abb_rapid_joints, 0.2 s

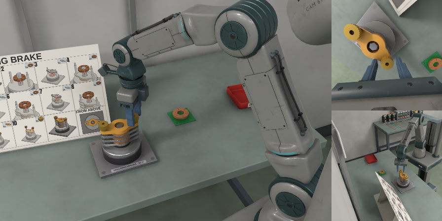R joints -20 24 1 98 -1 58 160, 531 181 988, 0 0 -100, 66 -75 0, 44. Torso joints 480. Camera -237 526 1657, 68 -40 -61, -52 -86 -1
MoveAbsJ [-19.9,23.5,1.4,98.2,-0.7,58.0,160.3], vmax, fine, tool0;
g_MoveTo 43.8;
Set_torso [479.6];

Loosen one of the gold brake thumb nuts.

MoveAbsJ [-21.4,23.5,-0.6,98.3,0.2,58.0,168.6], vmax, fine, tool0;
g_MoveTo 3.8;
